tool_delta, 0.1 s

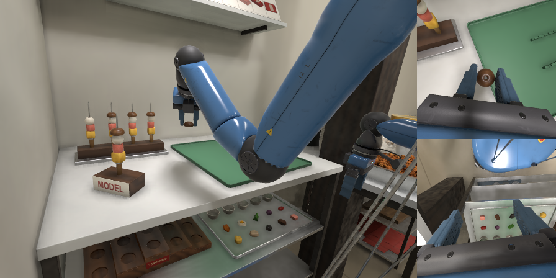R 497 312 637, -5 100 6, -78 0 -62, 94. L -59 131 716, -3 82 57, 100 -1 6, 35. Camera 1129, 2 26 97, 100 -6 0

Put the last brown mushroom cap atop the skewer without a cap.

L506452487505500493494
